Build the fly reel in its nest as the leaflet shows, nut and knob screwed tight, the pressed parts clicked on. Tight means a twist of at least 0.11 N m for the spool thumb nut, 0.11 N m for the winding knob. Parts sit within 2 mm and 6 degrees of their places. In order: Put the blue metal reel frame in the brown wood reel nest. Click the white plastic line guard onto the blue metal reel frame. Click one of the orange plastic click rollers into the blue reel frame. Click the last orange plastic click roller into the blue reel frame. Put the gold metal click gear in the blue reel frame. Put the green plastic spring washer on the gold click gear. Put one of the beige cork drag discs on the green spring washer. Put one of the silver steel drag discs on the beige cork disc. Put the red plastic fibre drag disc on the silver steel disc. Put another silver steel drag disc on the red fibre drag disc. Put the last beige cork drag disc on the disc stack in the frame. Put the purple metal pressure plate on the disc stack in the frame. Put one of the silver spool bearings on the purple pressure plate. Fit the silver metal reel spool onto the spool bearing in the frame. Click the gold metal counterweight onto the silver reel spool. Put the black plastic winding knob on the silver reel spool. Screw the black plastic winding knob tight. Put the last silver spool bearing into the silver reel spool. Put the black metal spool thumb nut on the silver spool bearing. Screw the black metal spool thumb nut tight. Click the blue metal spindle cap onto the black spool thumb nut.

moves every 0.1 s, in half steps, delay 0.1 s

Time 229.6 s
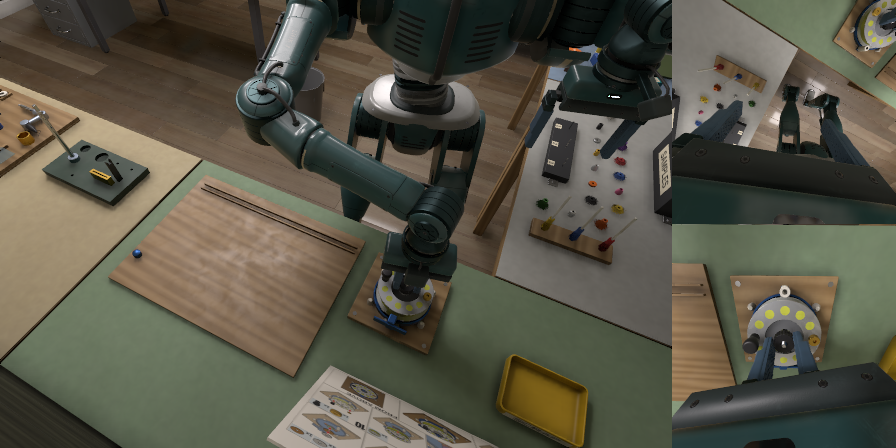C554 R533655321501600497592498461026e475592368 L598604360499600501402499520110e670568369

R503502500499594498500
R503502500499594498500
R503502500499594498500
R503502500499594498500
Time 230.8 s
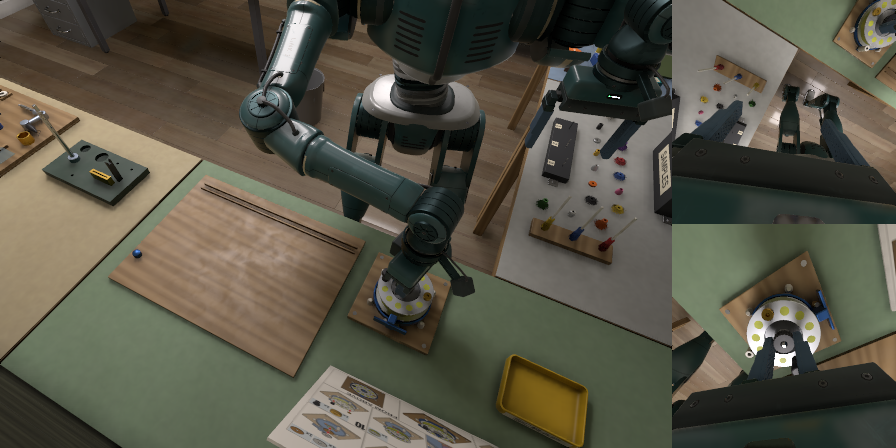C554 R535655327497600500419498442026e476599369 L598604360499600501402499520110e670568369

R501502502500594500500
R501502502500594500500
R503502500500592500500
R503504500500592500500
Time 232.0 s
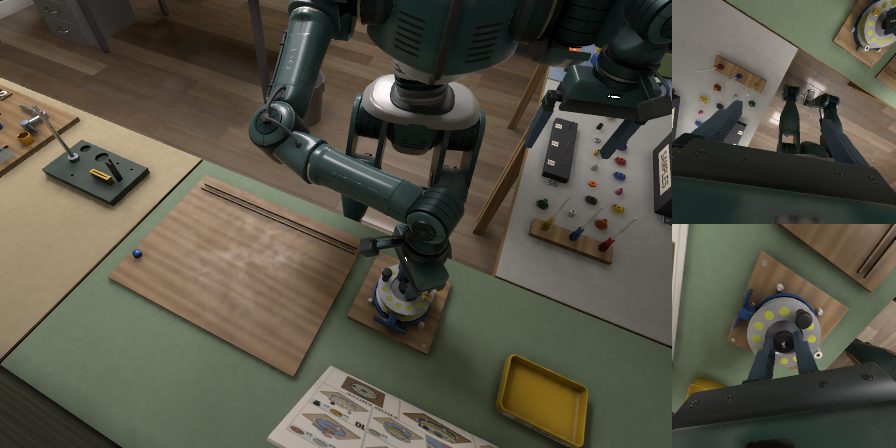C554 R539655323501600502492498600026e479608372 L598604360499600501402499520110e670568369

R503502500500560500500
R503502500500532500500
hold
hold
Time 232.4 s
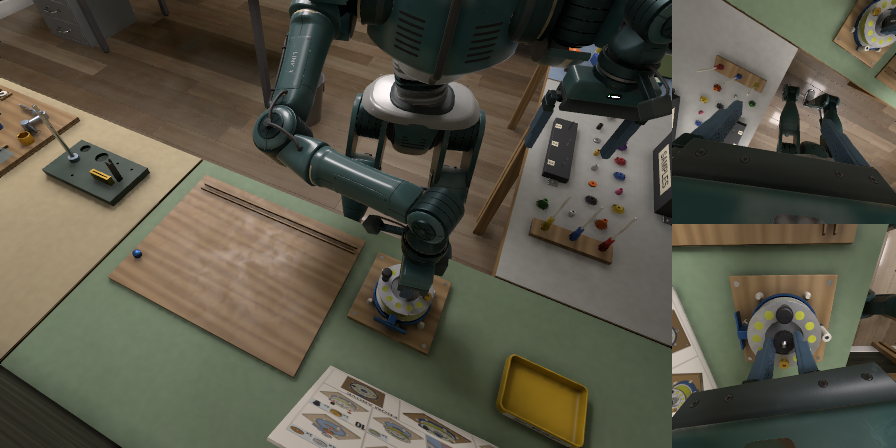C554 R539655322502600502528498596026e479609373 L598604360499600501402499520110e670568369

R503502500500500500515
R503502500500500500507
R500502500500498500500
R500500500500480500500
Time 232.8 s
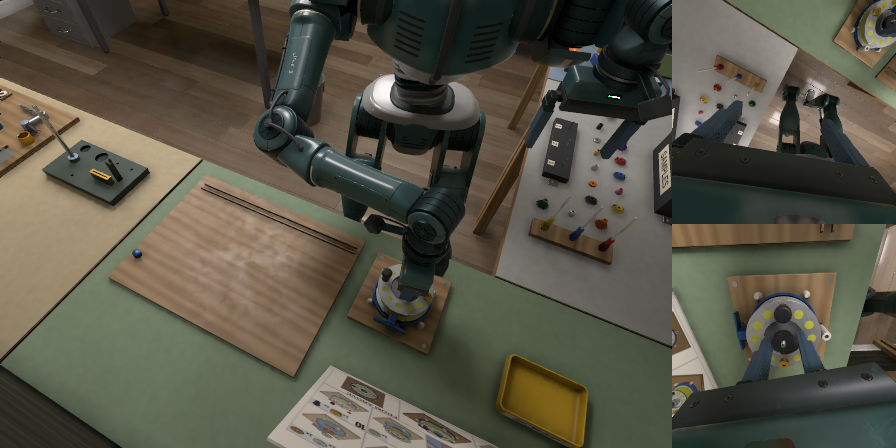C554 R539656322502600502528498596033e480609373 L598604360499600501402499520110e670568369

R500498500500454500500
R500498500500426500500
R500500500500406500500
R499500498500396500500
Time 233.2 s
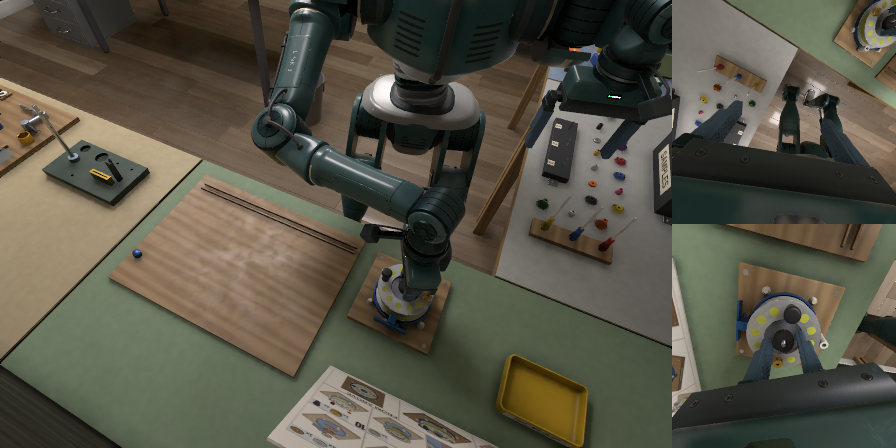C554 R540656323501600502487498599033e478606372 L598604360499600501402499520110e670568369

R499500498502394499500
R500500500502392499500
R498500501500392500500
R500498500499392498500
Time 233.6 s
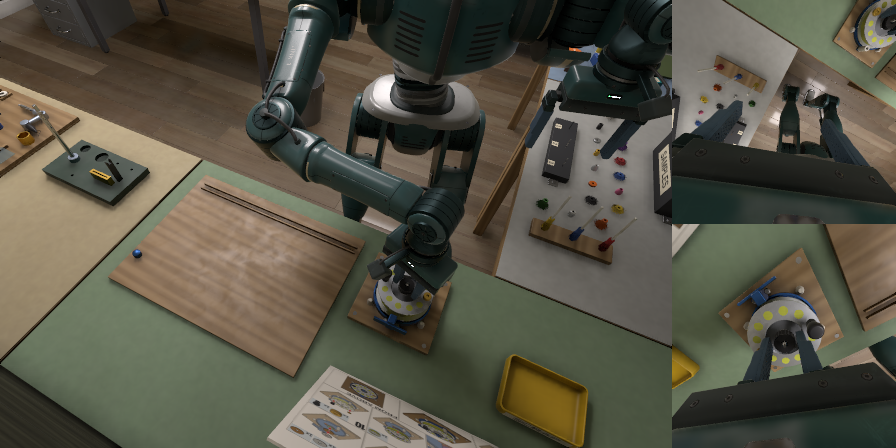C554 R539656326499600503419497559033e477602370 L598604360499600501402499520110e670568369

R500500500500394500500
R500500500500392500500
R501500502500392500500
R500500500500392500500
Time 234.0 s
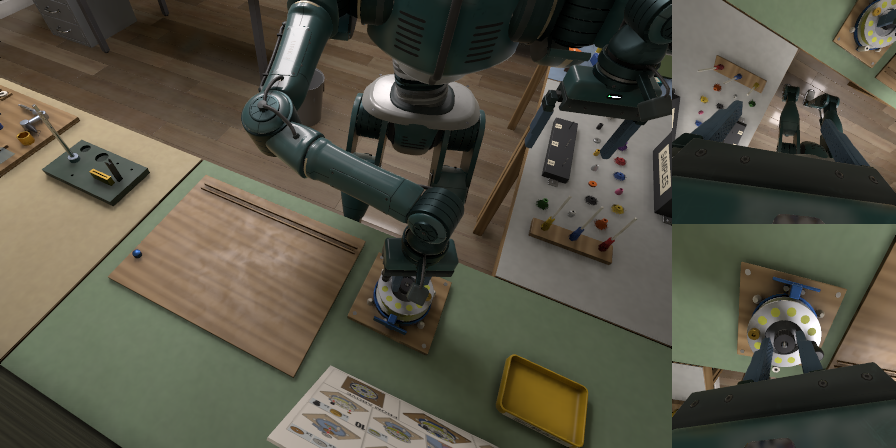C554 R536656328497600502402498483033e476599369 L598604360499600501402499520110e670568369

R500500500500394500500
R500500500500394500500
R500500500500392500500
R500500500500394500500
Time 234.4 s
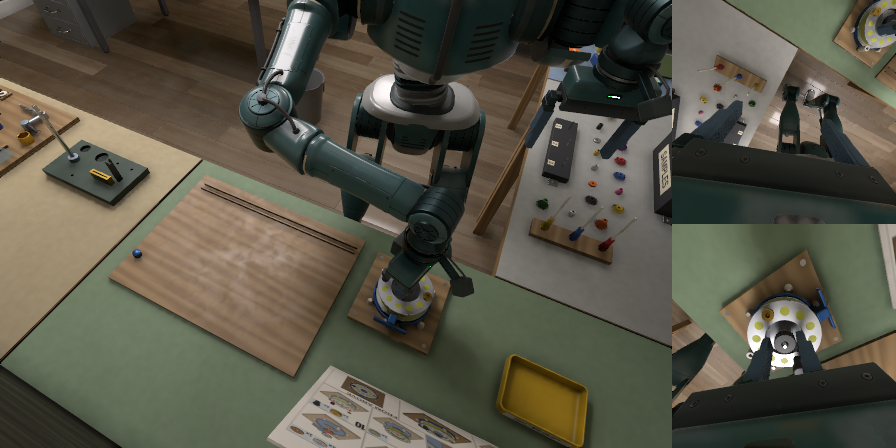C554 R534655327497600499444497417033e476595368 L598604360499600501402499520110e670568369

R500500500500392500500
R500498500502392499500
R499500498500392500500
R499500498500392500500
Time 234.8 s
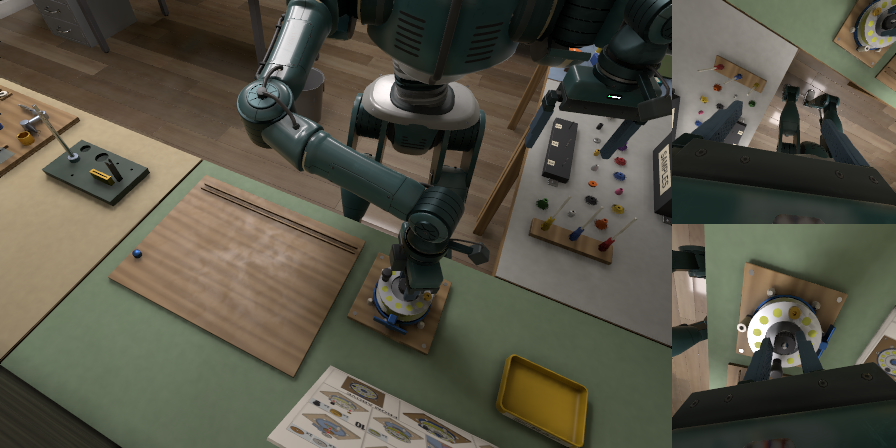C554 R532655325499600497521498402033e475593368 L598604360499600501402499520110e670568369

R500500500500390500500
R500500500500392500500
R500500500500394500500
R500500500500404500500
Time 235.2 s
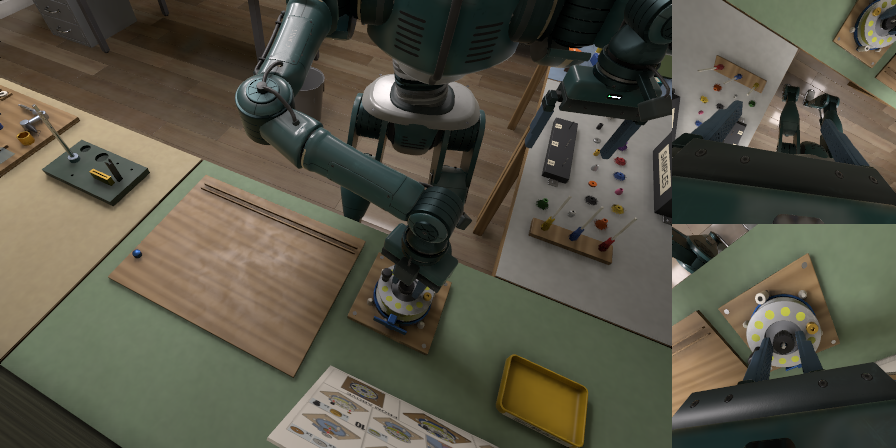C554 R533655322501600497586498448033e475591367 L598604360499600501402499520110e670568369

R500500500500424500500
R500500500500452500500
hold
hold
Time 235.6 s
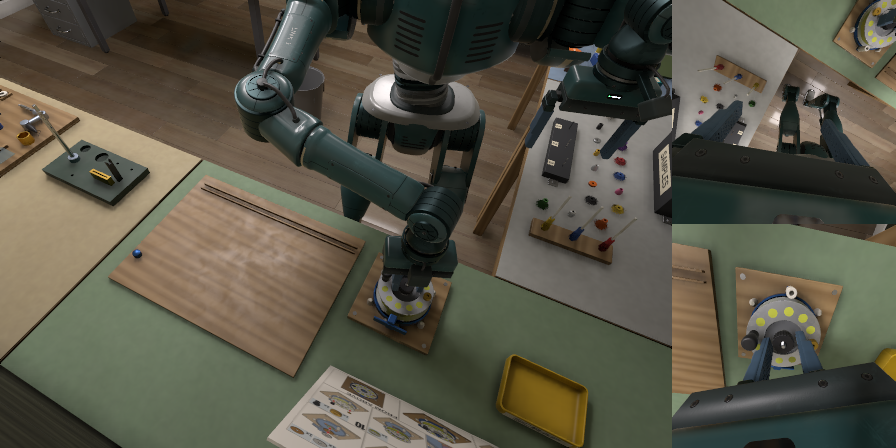C554 R535655321502600498600497494033e475590367 L598604360499600501402499520110e670568369

R500500500500500500481
hold
hold
hold
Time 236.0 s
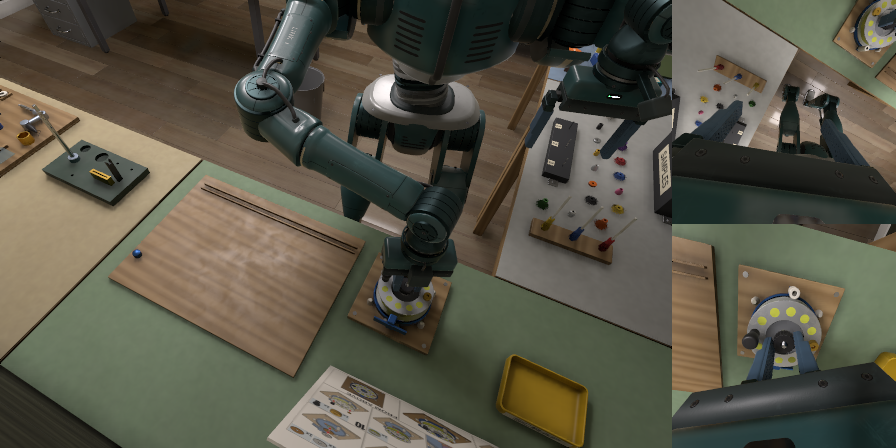C554 R534655321502600498600498494027e475590367 L598604360499600501402499520110e670568369

hold
R503500500500520500500
R503500500500546500500e500510503
R503500500500574500500
R503500500500596500500
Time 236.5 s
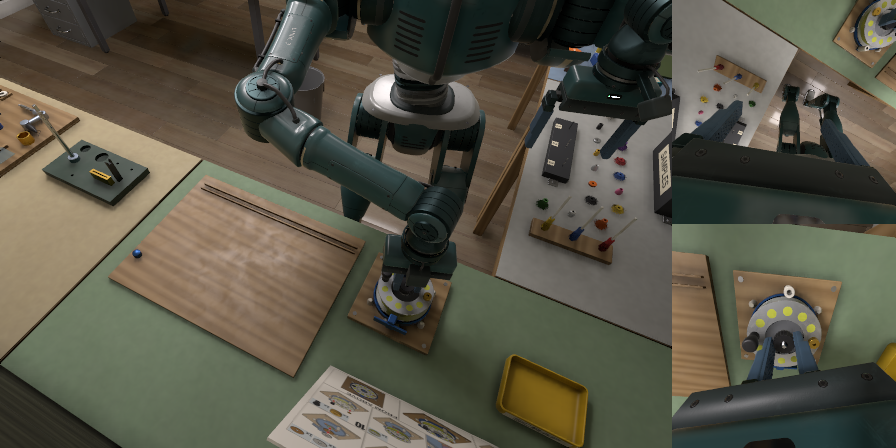C554 R534655321501600497596498472027e475591367 L598604360499600501402499520110e670568369

R503500500500606500500
R502500499500608500500
R502500499500608500500
R501500502499610498500
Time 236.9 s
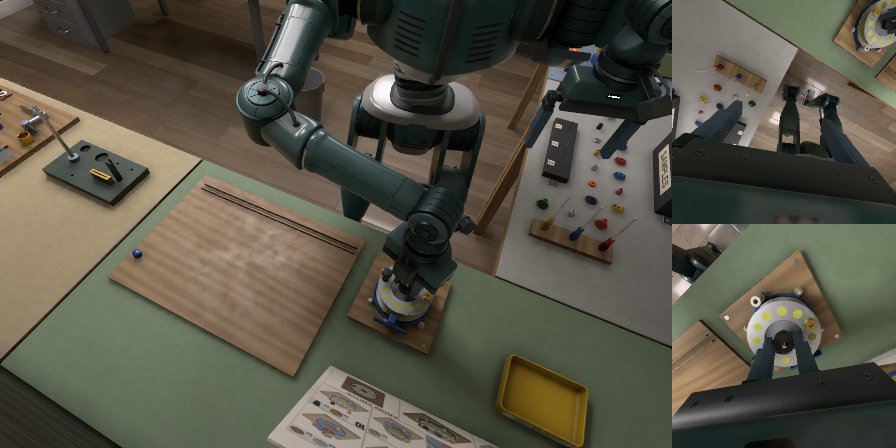C554 R532655323499600497548498412027e476593368 L598604360499600501402499520110e670568369

R501500502499608498500
R503500500502606499500
R503500500500608500500
R503500500500608500500
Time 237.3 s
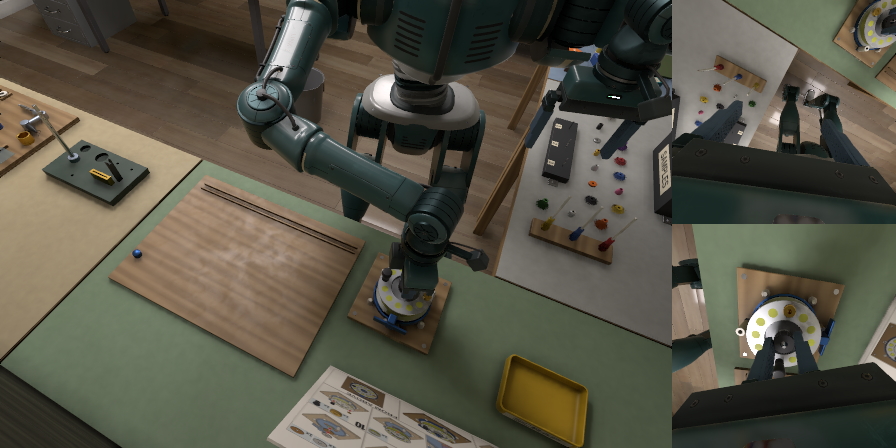C554 R533656326497600499469498405027e476595368 L598604360499600501402499520110e670568369

R501500502500608500500
R501500502500608500500e502520506
R501500502500608500500
R503500500500606500500
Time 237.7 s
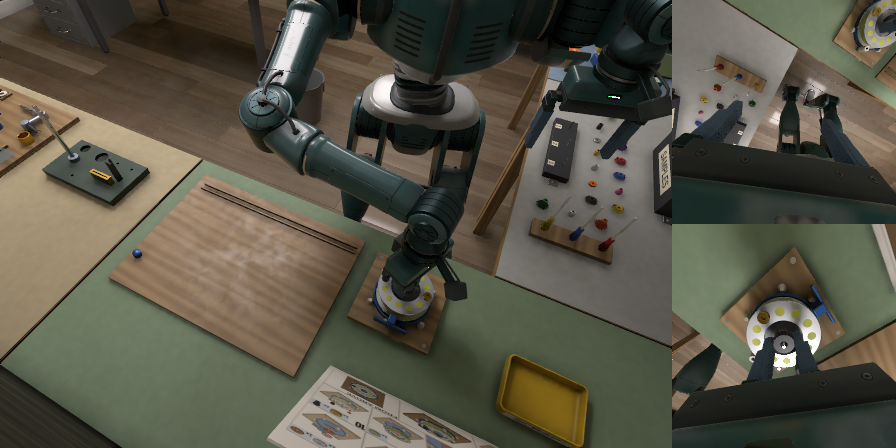C554 R535656328497600501410498457027e476599369 L598604360499600501402499520110e670568369

R503500500500608500500
R503500500500608500500
R503500500500606500500
R503500500500606500500
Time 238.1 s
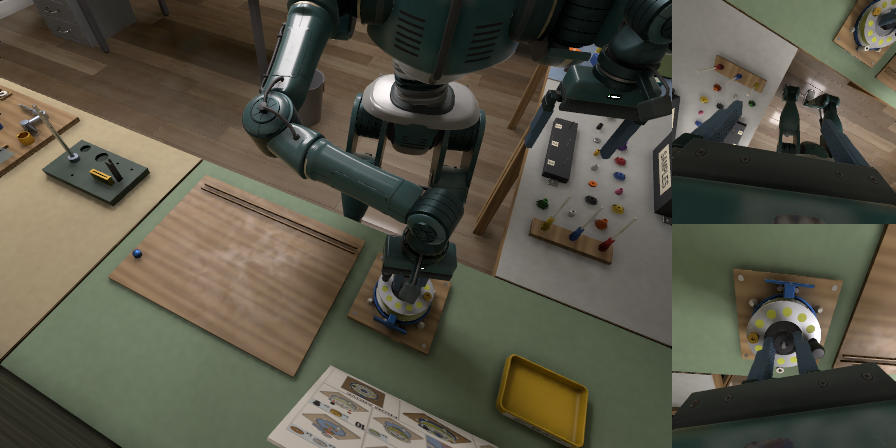C554 R538656327498600503407497535027e477602370 L598604360499600501402499520110e670568369

R503500500500608500500
R503500500500608500500
R503500500500606500500
R503500500500608500500
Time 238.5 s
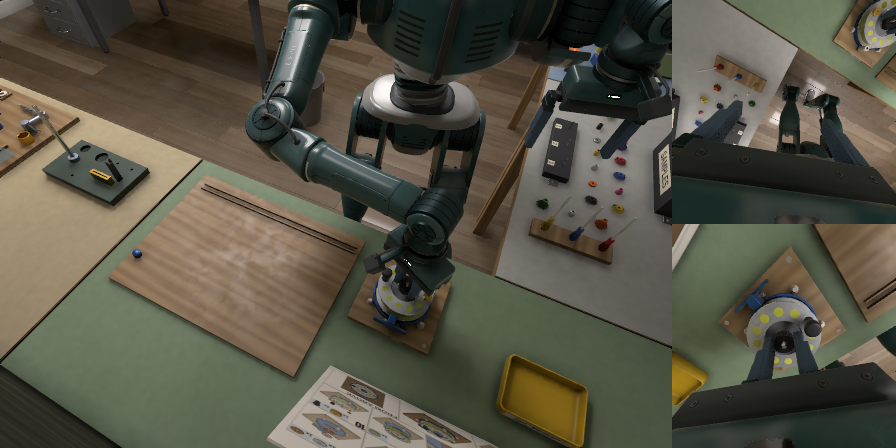C554 R539656324501600503461497592027e478605371 L598604360499600501402499520110e670568369

R503500500500594500500
R503500500500576500500
R503500500500548500500
hold
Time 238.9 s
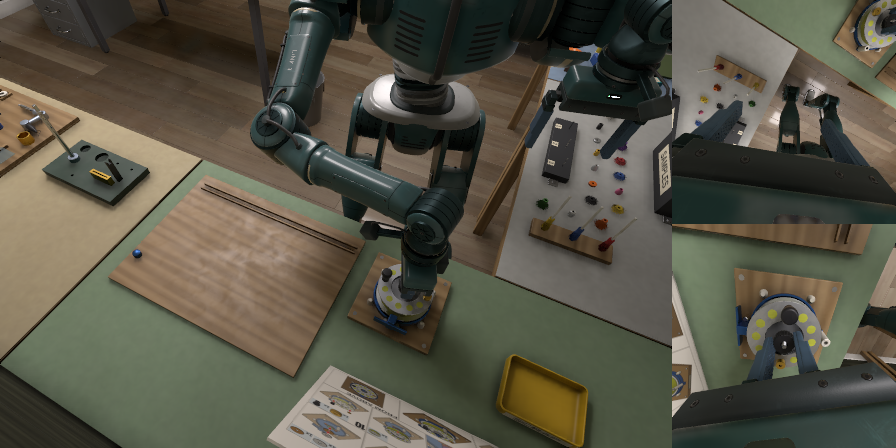C554 R539656322502600502524498597027e479608372 L598604360499600501402499520110e670568369

R503500500499504498500
hold
hold
R503500500500498500515
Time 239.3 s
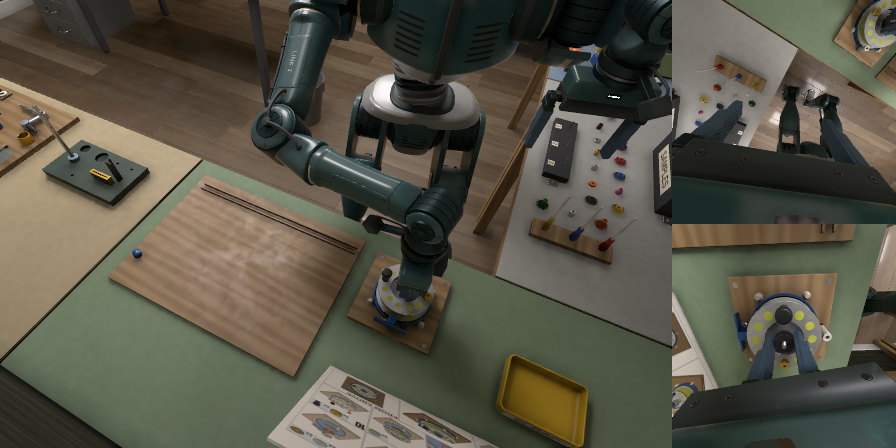C554 R539656322502600502529498596027e479608372 L598604360499600501402499520110e670568369

R503500500500498500506
hold
hold
hold
R500500500500480500500
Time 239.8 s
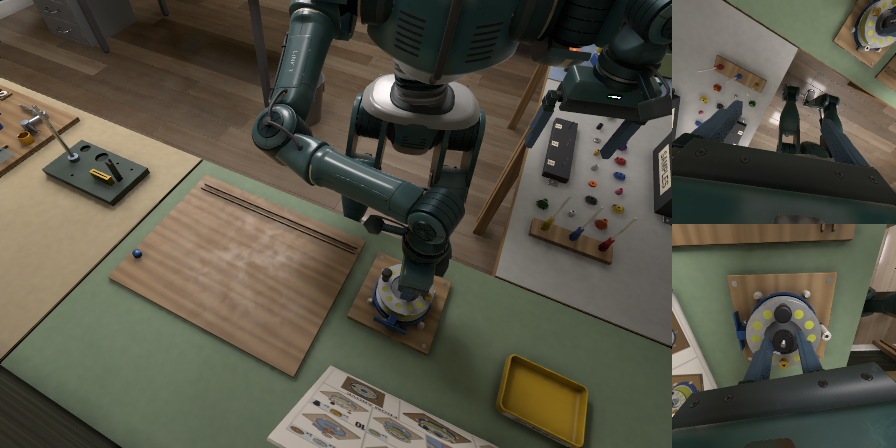C554 R539656322502600502528498596033e479608372 L598604360499600501402499520110e670568369

R500500500500454500500
R500500500500426500500e496494498
R500500500500404500500
R500500500500394500500
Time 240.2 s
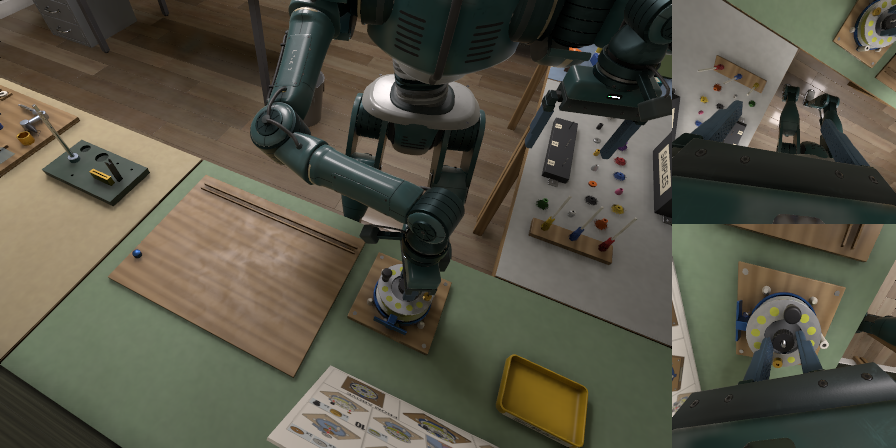C554 R540656323502600502486498599033e478606372 L598604360499600501402499520110e670568369

R499500498500392500500
R499500498500390500500
R498500501500392500500
R500498500500392500500
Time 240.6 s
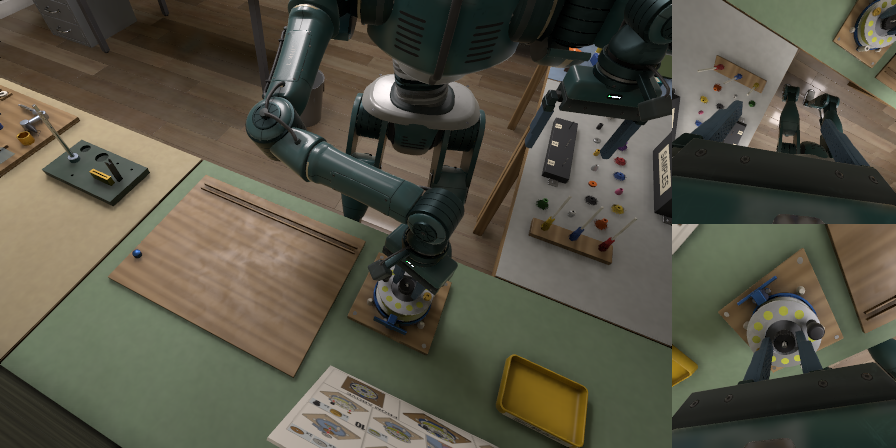C554 R539656326499600503419498558033e477602370 L598604360499600501402499520110e670568369

R500500500500392500500
R502500499500392500500
R500500500500392500500
R500500500500392500500
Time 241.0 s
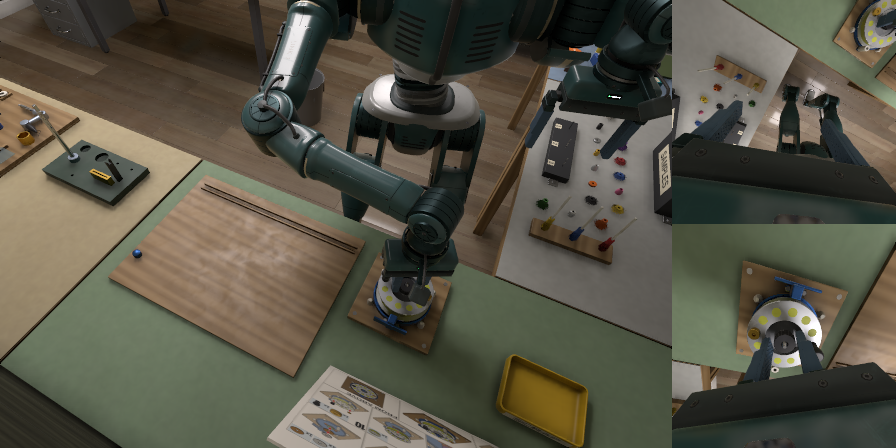C554 R536656327497600501402497480033e476598369 L598604360499600501402499520110e670568369

R498500501500392500500
R500500500500392500500
R500500500500392500500
R500500500502392499500
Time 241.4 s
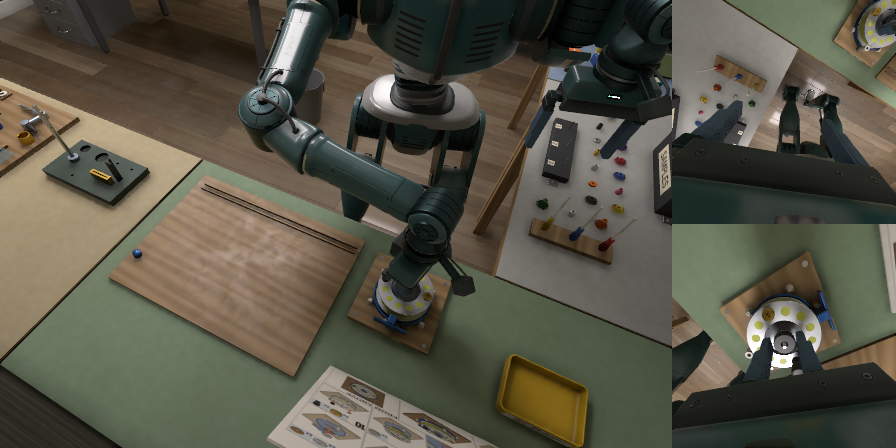C554 R534656327497600499448497415033e476595368 L598604360499600501402499520110e670568369

R500498500500392500500
R500498500500392500500
R500500500500390500500
R500500500500392500500
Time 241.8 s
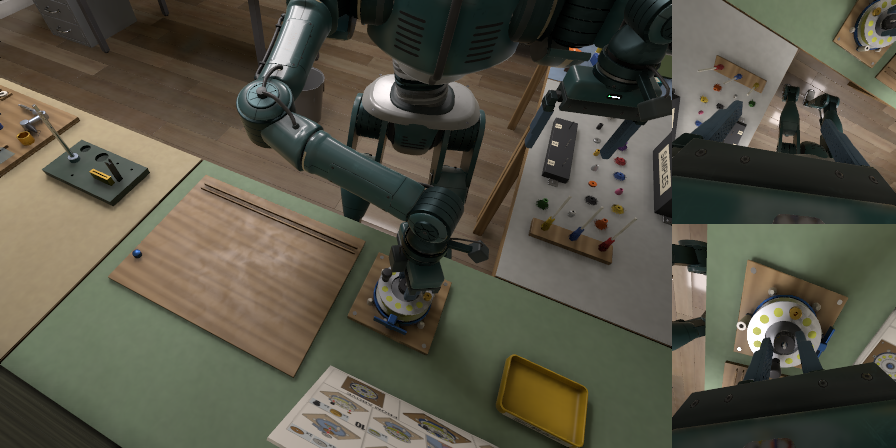C554 R532656324499600497526498404033e475593368 L598604360499600501402499520110e670568369

R500500500500390500500
R500500500500392500500
R500500500500392500500
R500500500500404500500
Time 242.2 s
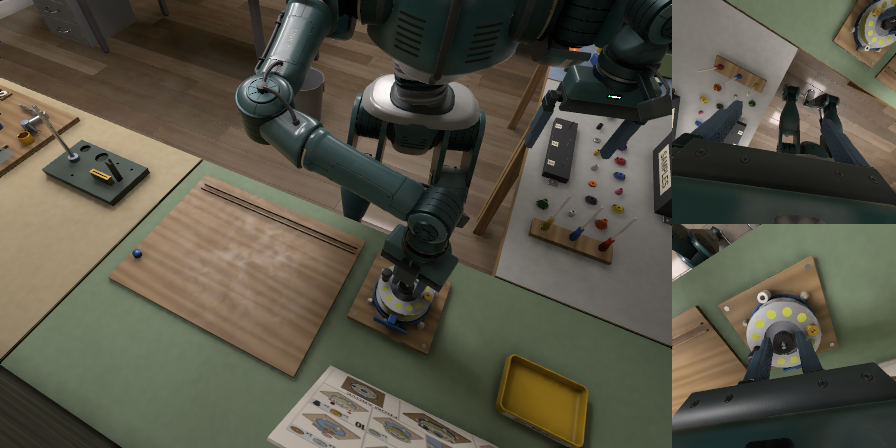C554 R533656322501600497589497454033e475590367 L598604360499600501402499520110e670568369

R500500500500424500500
R500500500500450500500
hold
hold
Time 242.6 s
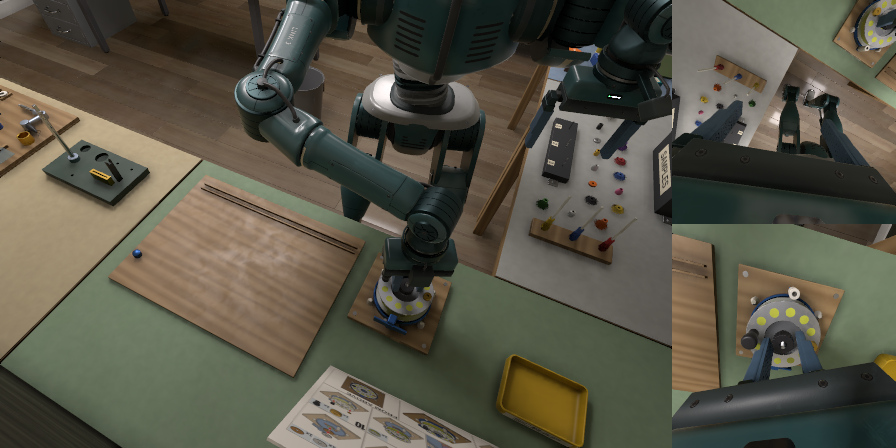C554 R535656321503600498600497500033e475590367 L598604360499600501402499520110e670568369

R500500500501500502482
hold
hold
hold
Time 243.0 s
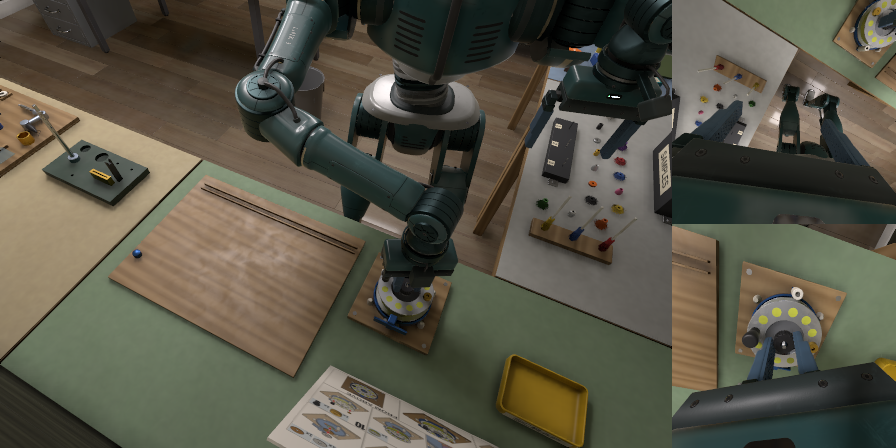C554 R535656321502600498600498501026e475589367 L598604360499600501402499520110e670568369

hold
R503500500499520498500
R503500500499548498500
R503500500500574500500
R503500500500596500500e503516503
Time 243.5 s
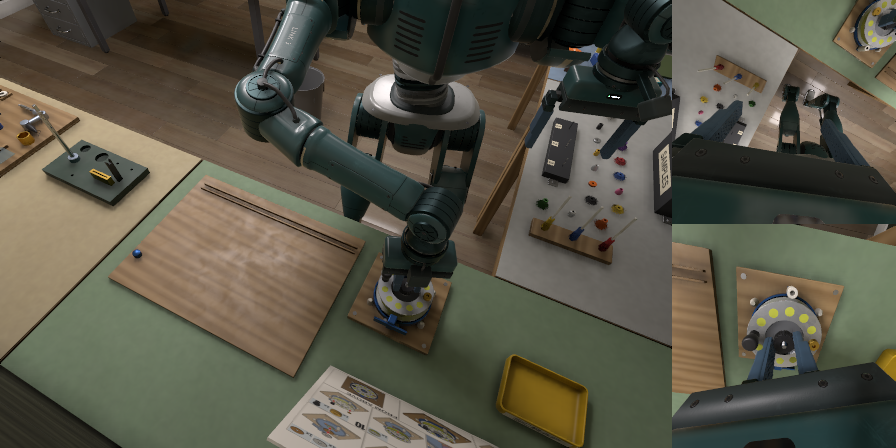C554 R534656321501600498597498477026e475590367 L598604360499600501402499520110e670568369

R503500500500606500500
R503500500499610498500
R503500500499610498500
R501500502500610500500
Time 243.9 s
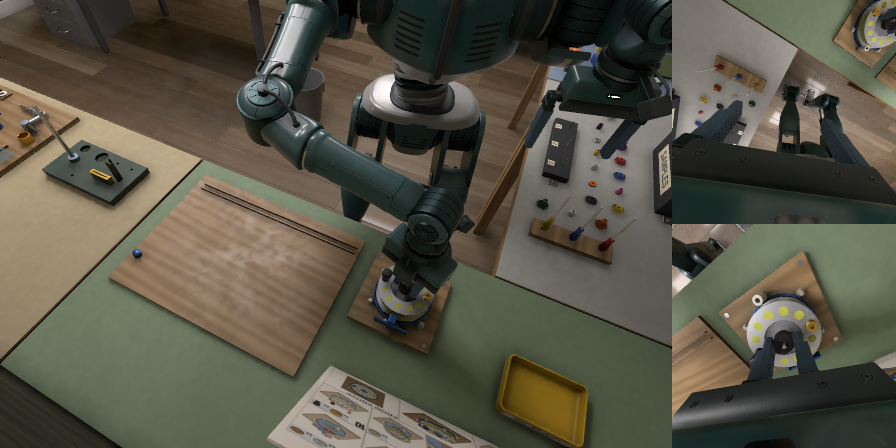C554 R532656323499600497552498415026e475593368 L598604360499600501402499520110e670568369

R501500502500608500500
R503500500500608500500
R503500500500610500500
R503500500499610498500
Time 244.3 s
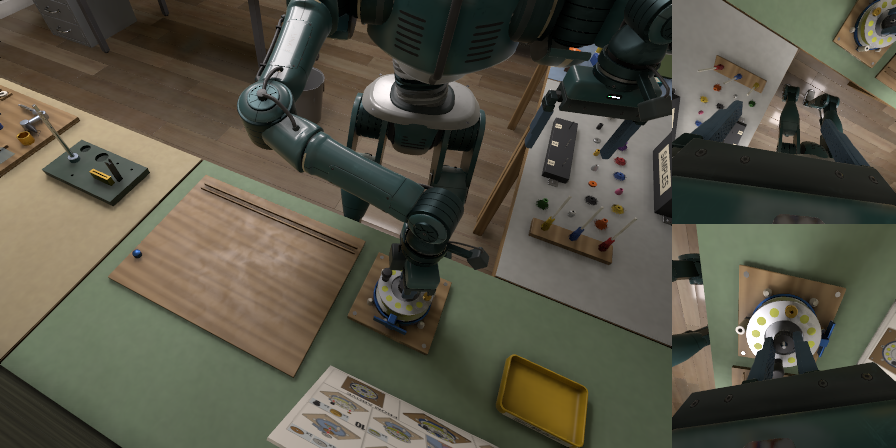C554 R533656326497600499473498404026e476595368 L598604360499600501402499520110e670568369

R503500500500608500500
R503500500500608500500
R501500502500610500500
R501500502500610500500
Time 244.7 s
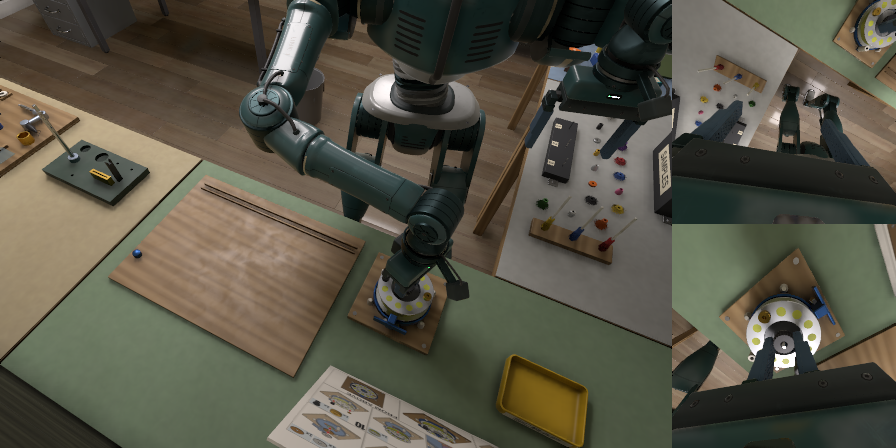C554 R535656327497600501411498454026e476598369 L598604360499600501402499520110e670568369

R501500502500610500500
R501502502500608500500
R503500500500608500500
R503500500500610500500e507524508
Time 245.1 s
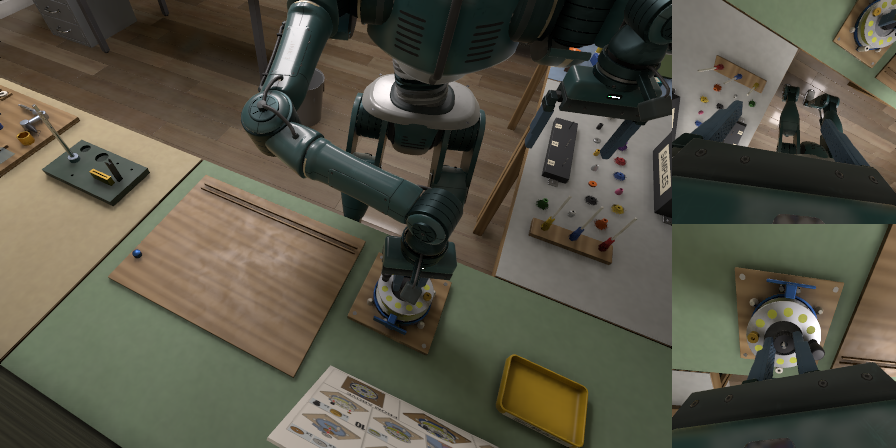C554 R538656327499600503406498533026e476601370 L598604360499600501402499520110e670568369

R503500500500610500500
R503500500500610500500
R503500500500608500500
R503500500500608500500
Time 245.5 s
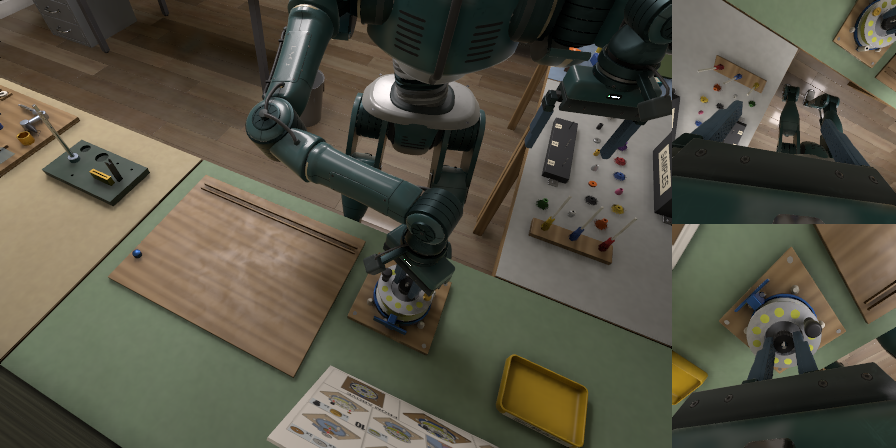C554 R539656324501600503461498592026e478606372 L598604360499600501402499520110e670568369

R503500500500596500500
R503500500500578500500
R503500500500548500500
R503500500500518500500
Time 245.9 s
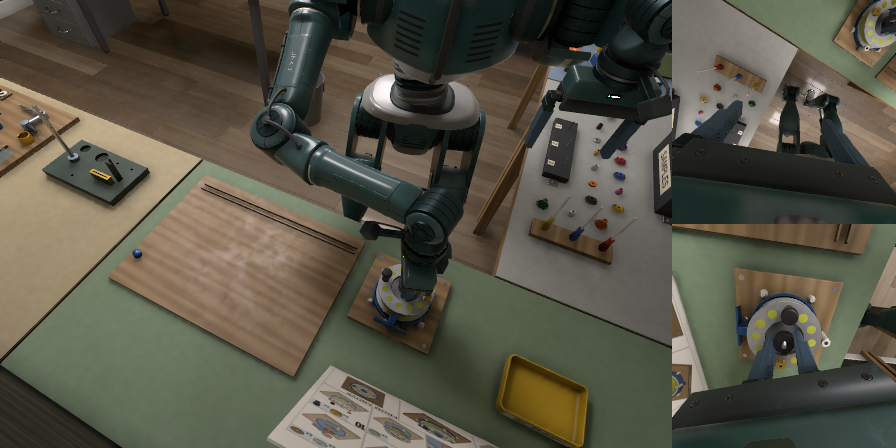C554 R539656322502600502524498597026e479608372 L598604360499600501402499520110e670568369

hold
hold
R503500500500500500515
R503500500500500500507
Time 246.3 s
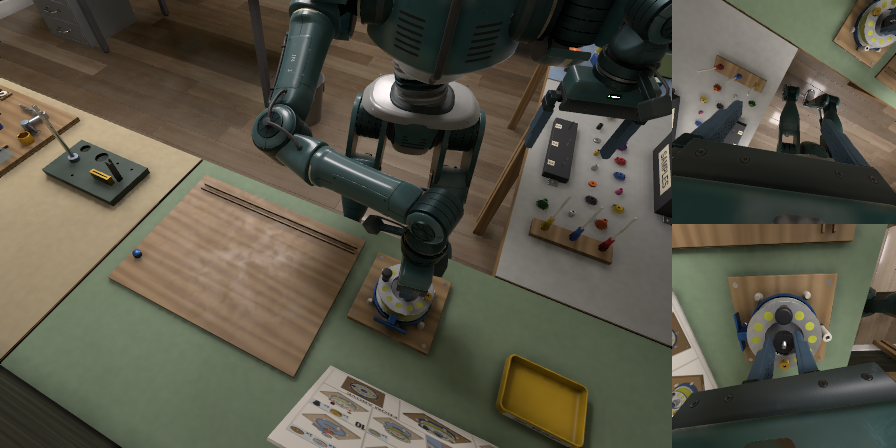C554 R539656322502600502529498596028e479609373 L598604360499600501402499520110e670568369

hold
R500500500500498500500
R500500500500490500500
R500500500500466500500
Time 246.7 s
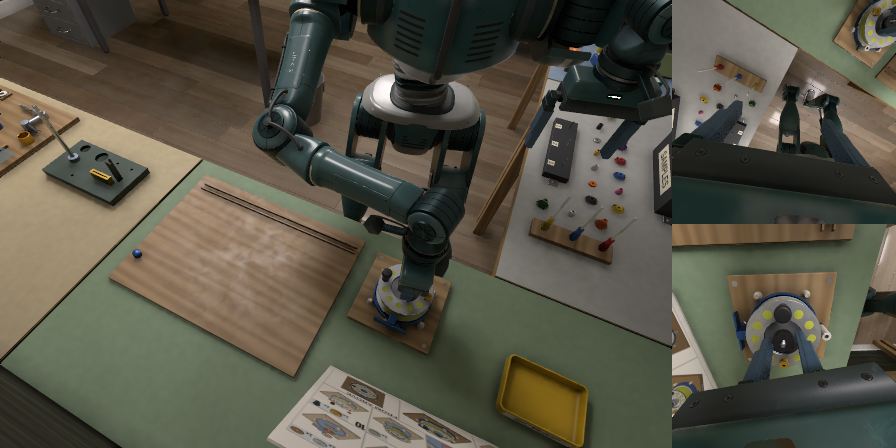C554 R539656322502600502526498597033e479608372 L598604360499600501402499520110e670568369

R500500500500438500500
R500500500500412500500
R499500498500396500500
R500500500500392500500
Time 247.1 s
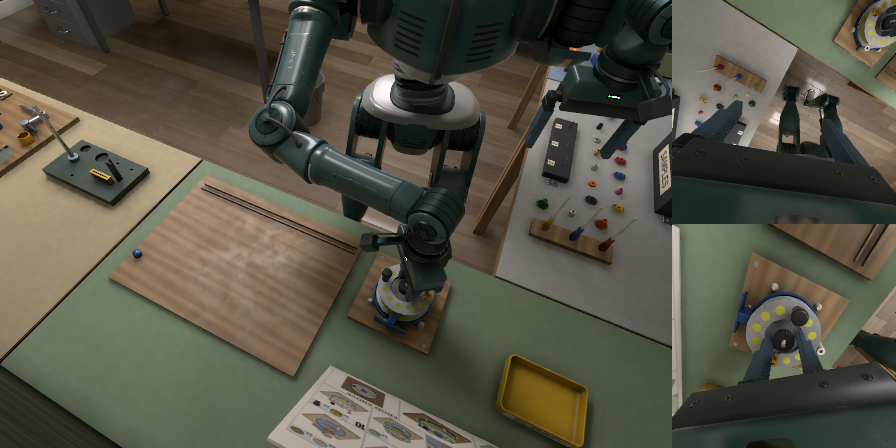C554 R540656324501600503466498594033e478605371 L598604360499600501402499520110e670568369

R498500501500390500500
R498500501500388500500
R499498498500390500500
R502500499500390500500
